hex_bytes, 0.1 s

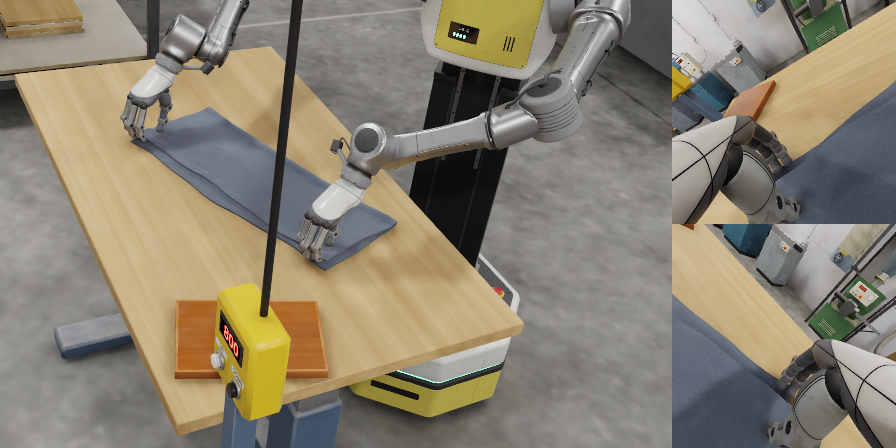R -286 1122 1802, 0 100 -1, -65 -1 -76, 40, tips 14 23 134, 25 79 135, 6 79 136, -11 79 131. L 109 1122 1441, 0 100 0, 66 0 76, 40, tips 14 -23 134, 25 -79 135, 6 -79 135, -11 -79 131. Camera 1143, 8 59 80, 99 -13 0

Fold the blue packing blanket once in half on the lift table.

8067FF8067C77FD7FF9BE8008008008008008008008008008008008007FE80C8038298058009EE800800800800800800800800800800800800
